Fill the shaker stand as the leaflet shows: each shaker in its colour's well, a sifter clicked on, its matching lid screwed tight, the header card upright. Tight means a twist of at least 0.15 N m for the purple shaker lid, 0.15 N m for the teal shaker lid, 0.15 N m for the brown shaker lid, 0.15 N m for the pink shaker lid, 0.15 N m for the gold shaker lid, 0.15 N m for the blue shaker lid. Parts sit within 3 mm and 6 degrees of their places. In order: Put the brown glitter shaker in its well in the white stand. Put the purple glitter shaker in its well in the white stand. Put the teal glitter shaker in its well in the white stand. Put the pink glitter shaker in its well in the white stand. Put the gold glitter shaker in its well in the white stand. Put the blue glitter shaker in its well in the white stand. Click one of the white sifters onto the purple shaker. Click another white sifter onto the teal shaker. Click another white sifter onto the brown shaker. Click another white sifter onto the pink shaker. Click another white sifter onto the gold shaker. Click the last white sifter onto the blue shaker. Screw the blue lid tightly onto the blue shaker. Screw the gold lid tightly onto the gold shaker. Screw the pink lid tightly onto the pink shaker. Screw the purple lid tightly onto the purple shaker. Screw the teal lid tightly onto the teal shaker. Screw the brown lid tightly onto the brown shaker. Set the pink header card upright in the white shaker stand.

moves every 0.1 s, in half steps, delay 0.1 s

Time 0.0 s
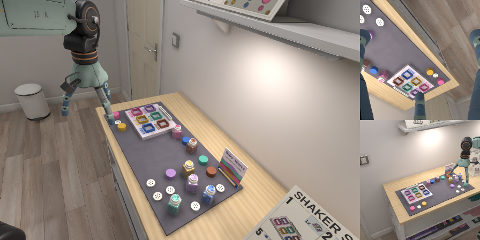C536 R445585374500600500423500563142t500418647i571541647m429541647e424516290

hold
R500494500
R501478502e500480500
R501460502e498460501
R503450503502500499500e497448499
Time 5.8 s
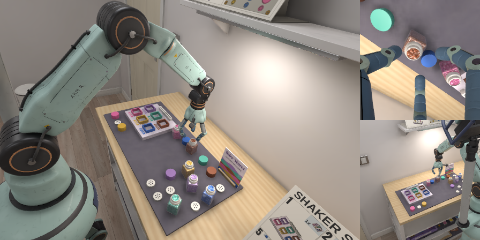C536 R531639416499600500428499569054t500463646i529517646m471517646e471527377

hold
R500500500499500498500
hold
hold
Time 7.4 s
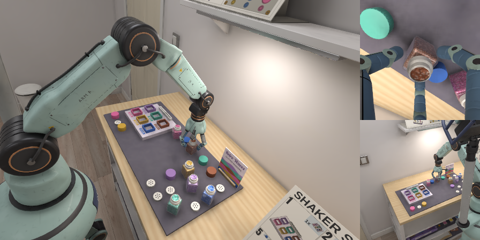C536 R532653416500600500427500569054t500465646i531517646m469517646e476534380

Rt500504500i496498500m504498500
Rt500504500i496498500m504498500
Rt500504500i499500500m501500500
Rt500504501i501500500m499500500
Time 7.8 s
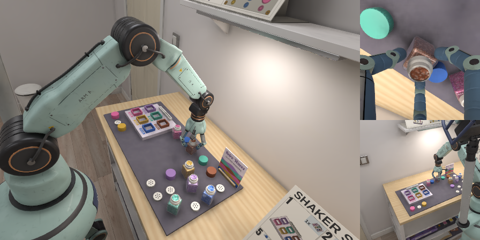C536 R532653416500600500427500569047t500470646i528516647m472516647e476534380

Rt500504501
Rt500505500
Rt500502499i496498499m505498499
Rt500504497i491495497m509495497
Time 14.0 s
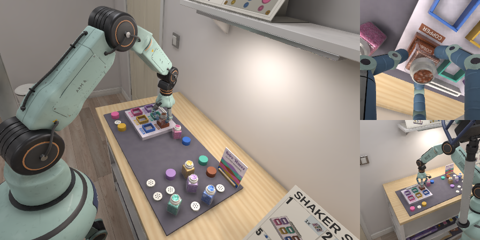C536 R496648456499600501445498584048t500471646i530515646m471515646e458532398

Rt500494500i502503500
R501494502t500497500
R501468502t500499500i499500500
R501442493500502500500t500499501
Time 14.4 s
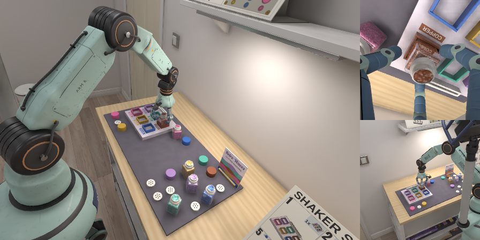C536 R496648456499600501445498584062t500462646i535520646m467519646e458532398

R511438459500506500500
R526450425500512500500
R535474401498516501500
R542496390498518501500
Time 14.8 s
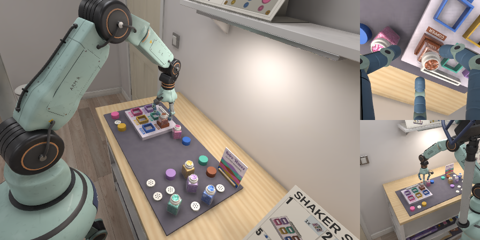C536 R498636448499600502449498586062t500461647i534520646m467519646e456524389

R545504389498522501500
R547504386498524501500
R546504384497524499500
R543506383497526499500
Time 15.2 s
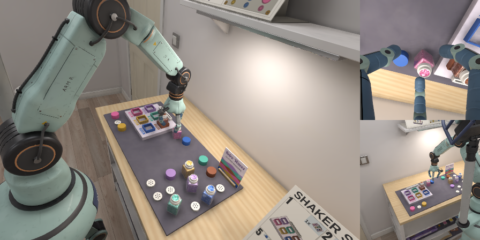C536 R508636423499600502464498593062t500461647i534520646m467519646e458518377

R544508385497526499500
R545508387497524499500
R544508389497524499500
R545506387498524501500
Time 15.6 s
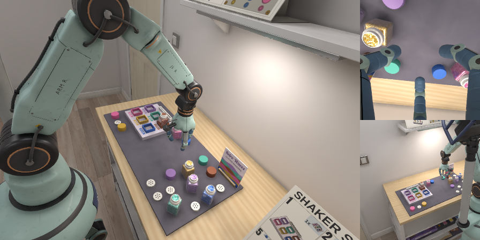C536 R518637398500600501481499598062t500461647i534520646m467519646e462516367

R544508385498522501500
R542510390497518499500
R538508407497514499500
R532504431497510499500
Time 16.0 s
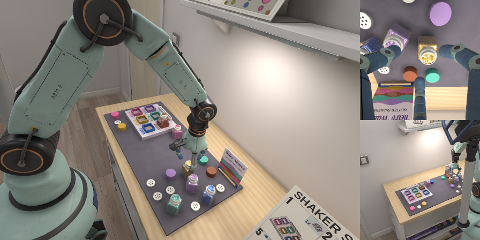C536 R527639374499600501498499600062t500461647i534520646m467519646e467516357

R518502465
hold
hold
hold
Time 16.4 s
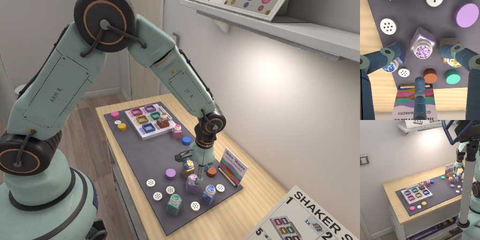C536 R532640364500600500502500600062t500461647i534520646m467519646e469517354

R494530502
R489558505
R491564506499498498500
R495554504
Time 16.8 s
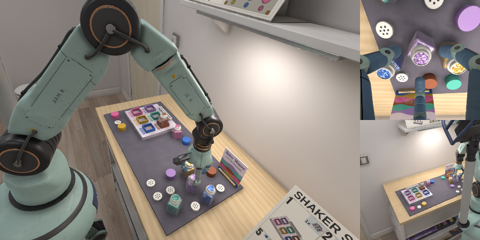C536 R530646365500600500502500600062t500461647i534520646m467519646e472520355

R498534501
hold
hold
hold
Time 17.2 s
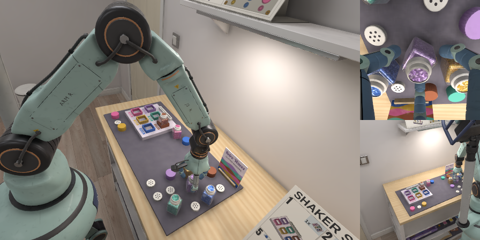C536 R530654365501600500501500600062t500461647i534520646m467519646e476523356

Rt500505500i496498500m504498500
hold
Rt500505500i496498500
Rt500505500i496498500m504498500
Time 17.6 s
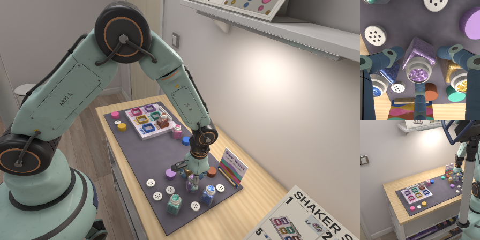C536 R530653365501600500501500600055t500465647i531518646m470518646e476523356

Rt500505500i496498500
Rt500505500i496498500m500500501
Rt500505500i496498500m498501500
Rt500505500i501500500
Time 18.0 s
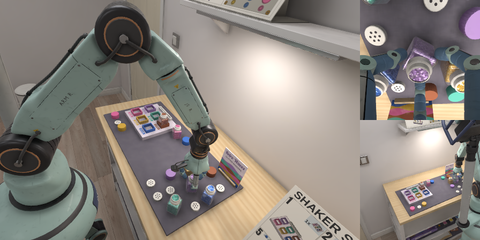C536 R530653365501600500501500600047t500471647i528516646m471517647e476523356

Rt500502499i498499499m503498499
Rt500504498i494496498m508495498
Rt500505497i491495497m510494497
Rt500505498i492496498m508495498
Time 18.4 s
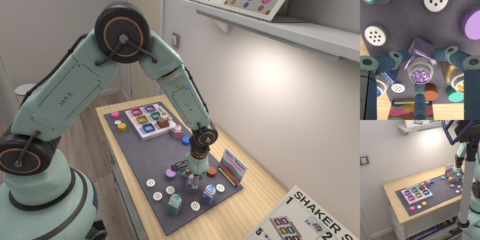C536 R530654365501600500501500600043t500474646i526515646m472516646e476523356

Rt500505498m508496498
hold
hold
R500470500t500505499
R501434502
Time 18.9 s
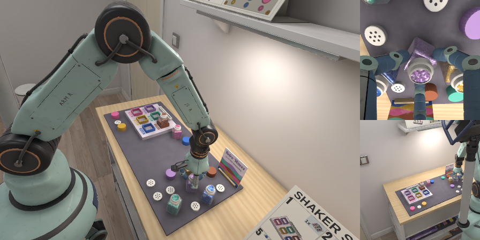C536 R530653365500600500501500600042t500474646i526514646m472516646e476523356

R503404503500498500500
R501394508501494502500
R487412538501490502500
R468442571500490500500
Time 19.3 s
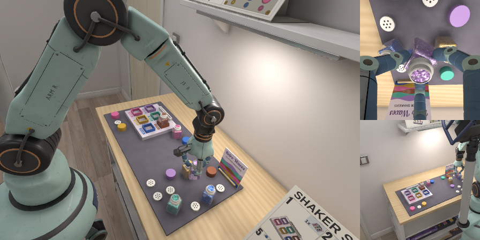C536 R530632367501600500498500600042t500474646i526514646m472516646e466515354

R453472597500488500500
R447492608501488502500
R448500612501486502500
R451500613500486500500
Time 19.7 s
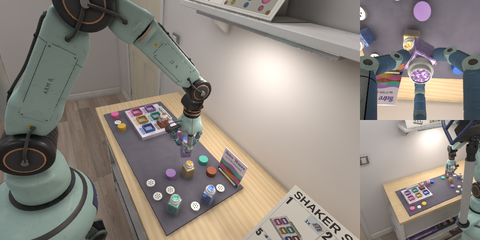C536 R520627388500600500490501599042t500474646i526514646m472516646e457511359

R450500615500486500500
R447500614501486502500
R448498612503484501500
R447498608503484501500
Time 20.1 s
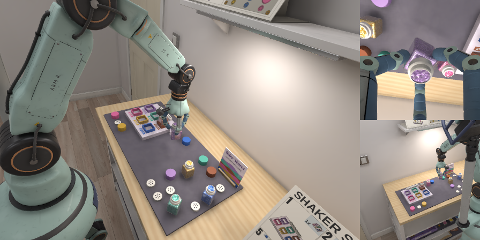C536 R508627413501600499479501598042t500475646i526514646m472516646e454512369

R447496608503484501500
R448494610503484501500
R448496610501484502500
R447500608501484502500
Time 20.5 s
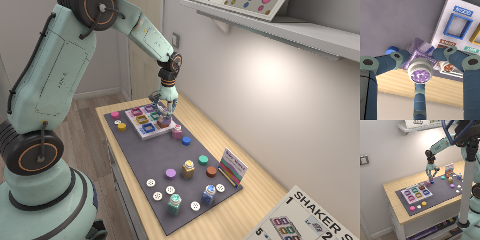C536 R497626437501600499467501594042t500475646i526514646m472516646e451515379

R449498609503486501500
R453494614503486501500
R455494611502486499500i493496498m508495498
R455496611502486499500
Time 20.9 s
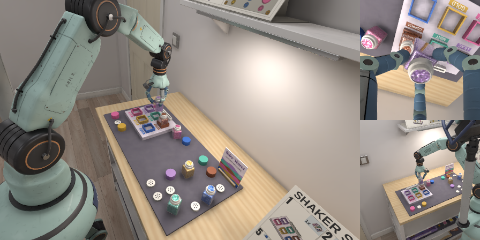C536 R486625461500600499457501590042t500475646i526514646m472516646e449522391

R452498615503488501500
R451506613501488502500
R460536592500488500500
R471566561502490499500
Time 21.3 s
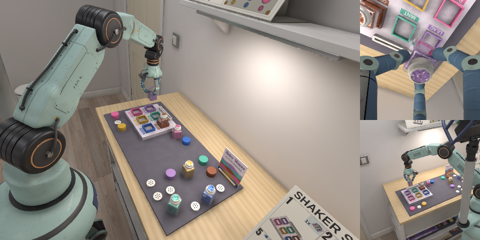C536 R475626485500600499448501586042t500474646i526514646m472515646e446534406

R483576528
R494568507503498501500
R499542498
R502514499
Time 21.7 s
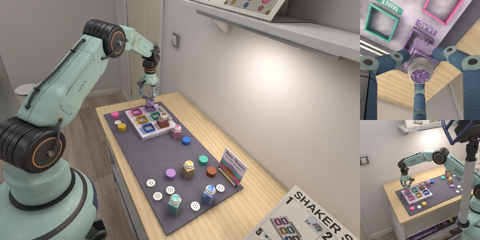C536 R472641490500600499445500584042t500474646i526514646m472515646e445544415

hold
hold
R501500497502500499500
R502502495507500497500
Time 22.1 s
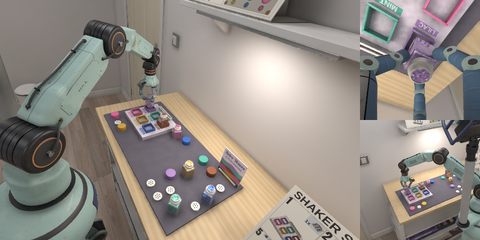C536 R472641491500600500445500584042t500474646i526514646m472515646e446545415

R503502490514502497500
R503502486518502497500
R502506488514502498500
R500508494510502498500
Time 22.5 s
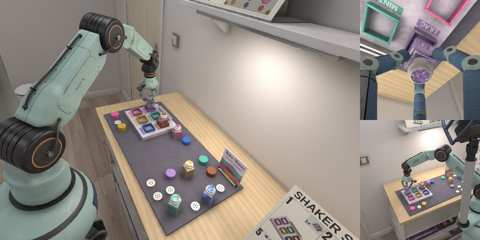C536 R473642489502599510446493584042t500474646i526514646m472515646e445539411

R500506496
R499504492
R500504494
R501508497496500502500
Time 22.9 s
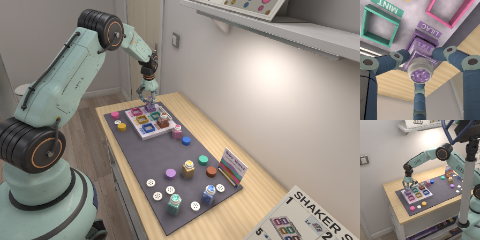C536 R473644487503599513447490584042t500474646i526514646m472515646e445537409

R501512502494500500500
R502514506492500501500
R503510507490500502500t500503499i493496497m509496497
R503508507488500503500
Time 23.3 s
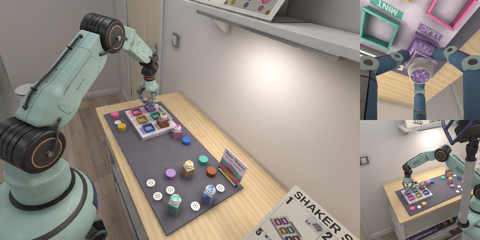C536 R473646488502600509447494584042t500475646i526514646m472515646e446540411

R502510506490500502500
R502512504492500501500
R502508504
hold
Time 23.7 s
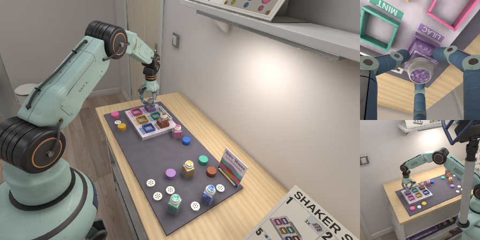C536 R473648489500600502447499585042t500474646i526514646m473515646e447545415

R502502499i492496498
hold
hold
R500500500m507496498
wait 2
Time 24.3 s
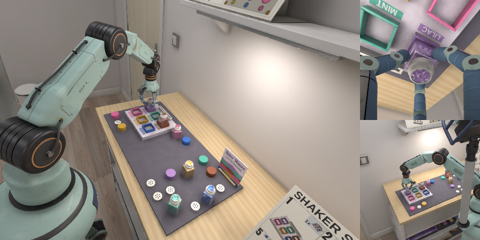C536 R473648489500600502447499585042t500475646i527514646m473515646e447546415

Ri492497498
R500500500
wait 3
Ri493497498m506497498
R500502500t500501499i497499499m503499499
Rt500499500i501500500m499500500
Rt500497500i503502500m498501500
R499502498t500495500i504502500m496502500
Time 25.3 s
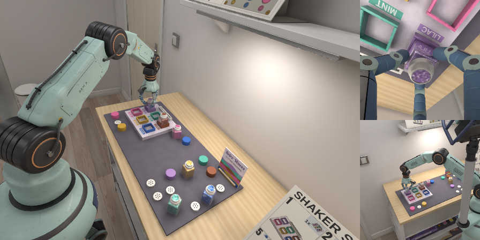C536 R473648489500600502447499585044t500474646i528514646m471516646e447546415

Rt500488500i508506500m492505500
R500500500i505504500
Rm498502500
R500496500
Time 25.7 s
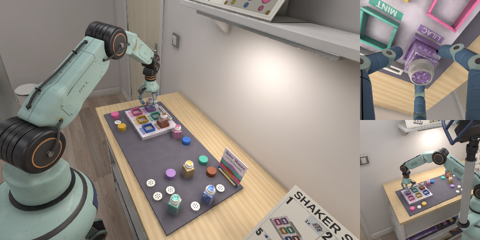C536 R473648489500600502447499585062t500462646i534519646m465520646e447546415

R499472503
R500442500
R507426474498504501500
R517428441498510501500
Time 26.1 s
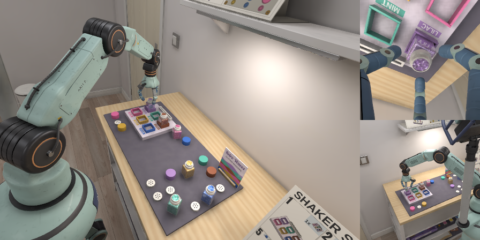C536 R473640489501600502447499585062t500461646i534519646m466520646e446543414

R527456411500516500500
R533490390500518500500
R535506378498520501500
R532508372498522501500
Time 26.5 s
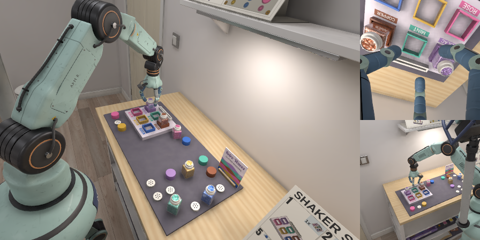C536 R479633468501600502457499590062t500461646i534519646m466520646e447528401

R529508376498524501500
R529508380498526501500
R533508379498526501500
R535508378498526501500
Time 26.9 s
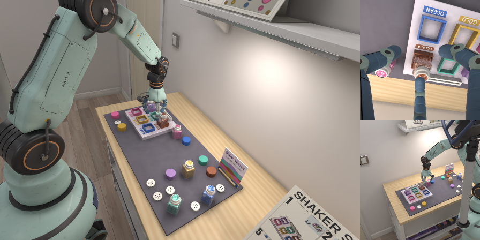C536 R486635441500600502475498597062t500461646i534519646m466520646e448518386

R536506377498528501500
R538504381496528502500
R537508384496528500500
R531512386497528499500
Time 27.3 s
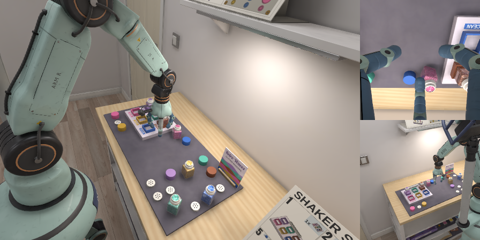C536 R494636415500600501495499600062t500461646i534519646m466520646e450512373

R531510384498526501500
R532508383498526501500
R536508382497526499500
R536508382497526499500
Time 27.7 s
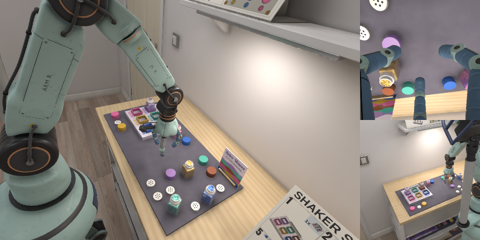C536 R501638389500600501516499599062t500461646i534519646m466520646e452510363

R535508380497524499500
R536508375497522499500
R533506379497520499500
R531504386497520499500
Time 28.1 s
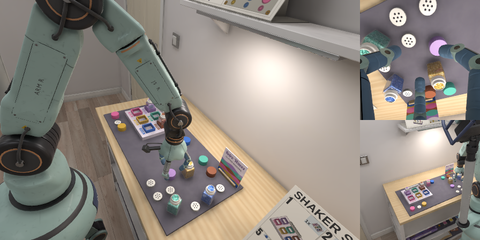C536 R508640363500600501533499594062t500461646i534519646m466520646e455509353

R527502401497516499500
R521500420498510501500
R515500451
hold
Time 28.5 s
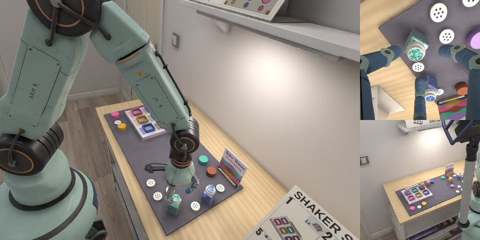C536 R513640343500600501542499591062t500461646i534519646m466520646e459510345

R502500499497500499500
hold
R500504500
R500526500
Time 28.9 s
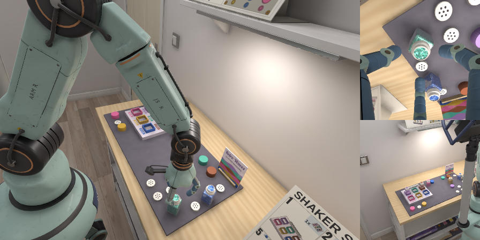C536 R514640342500600500542500591062t500461646i534519646m466520646e459510344

R498550501
R498558501
R498554501
R498534501
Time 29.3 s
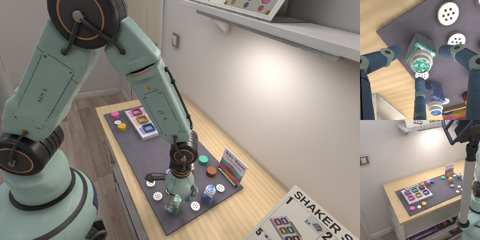C536 R514651342500600500542500591062t500461646i534519646m466520646e466514345

R500512500
hold
hold
Rt500504500i496498500m504498500
hold
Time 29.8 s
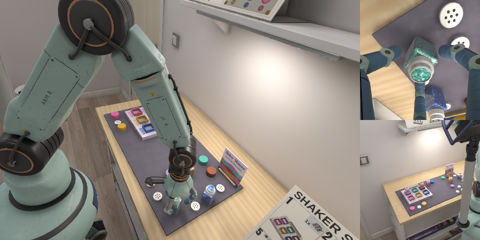C536 R514654342500600500542500591062t500461646i534519646m466520646e469516345

Rm504498500
Rt500504500i496498500m504498500
Rm504498500
Rt500504500i497498500m504498500
